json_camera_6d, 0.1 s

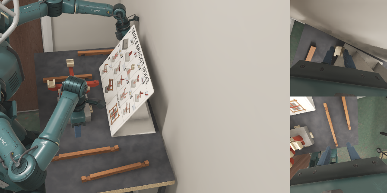R -242 110 1408, -11 67 73, 26 73 -63, 50. L -74 -231 1968, 22 78 58, 46 45 -77, 32. Base. Camera 2200, 11 -68 -73
{"right": {"position": [-0.242, 0.110, 1.408], "rotation": [0.959, -0.124, 0.255, 0.262, 0.728, -0.633], "gripper": 0.050}, "left": {"position": [-0.074, -0.231, 1.968], "rotation": [0.864, -0.431, 0.260, 0.455, 0.447, -0.770], "gripper": 0.032}, "base": [0.000, 0.000, 0.000]}

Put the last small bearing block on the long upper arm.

{"right": {"position": [-0.242, 0.110, 1.408], "rotation": [0.959, -0.124, 0.255, 0.262, 0.728, -0.633], "gripper": 0.050}, "left": {"position": [-0.075, -0.232, 1.967], "rotation": [0.862, -0.434, 0.263, 0.459, 0.446, -0.768], "gripper": 0.022}, "base": [0.000, 0.000, 0.000]}
